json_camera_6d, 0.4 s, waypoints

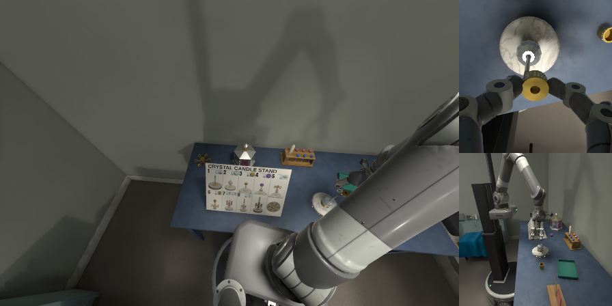R 558 188 732, 1 60 80, 92 32 -25, 25, tips 0 -26 175, 30 103 174, 0 22 178, -30 94 176. Base. Camera 904, 0 -60 -80
{"arm": {"position": [0.558, 0.188, 0.732], "rotation": [0.400, -0.738, 0.543, 0.916, 0.316, -0.246], "gripper": 0.025, "thumb": [0.000, -0.026, 0.175], "index": [0.030, 0.103, 0.174], "middle": [0.000, 0.022, 0.178], "ring": [-0.030, 0.094, 0.176]}, "base": [0.000, 0.000, 0.000]}

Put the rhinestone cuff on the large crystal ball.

{"arm": {"position": [0.548, 0.187, 0.733], "rotation": [0.386, -0.740, 0.550, 0.922, 0.309, -0.231], "gripper": 0.010, "thumb": [0.000, 0.002, 0.163], "index": [0.030, 0.108, 0.170], "middle": [0.000, -0.017, 0.157], "ring": [-0.030, 0.094, 0.176]}, "base": [0.000, 0.000, 0.000]}
